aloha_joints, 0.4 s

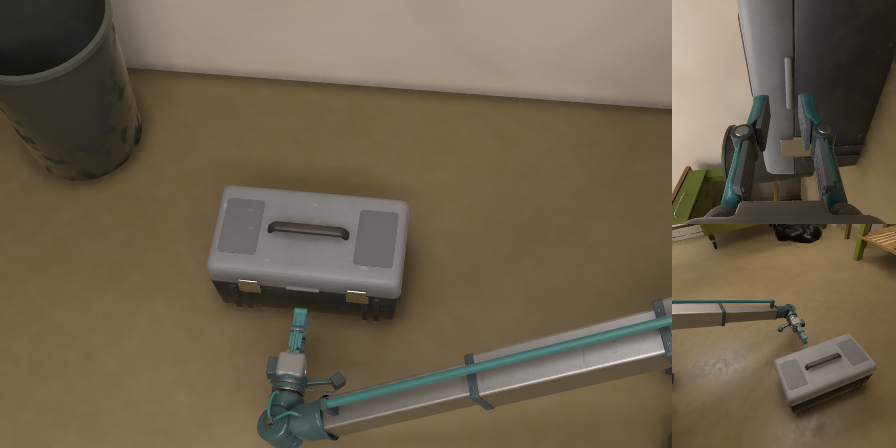R joints -12 65 297 264 -82 -99 26, 954 -42 140, 0 -100 -5, 0 5 -100, 26. Torso joints 99. Camera 706 675 1808, 11 -49 -87, -99 -13 -5
[-0.202, 1.128, 0.297, 0.264, -1.437, -1.732, 0.459, 0.27, 0.099]

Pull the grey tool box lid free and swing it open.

[-0.196, 1.111, 0.298, 0.279, -1.482, -1.747, 0.472, 0.27, 0.099]
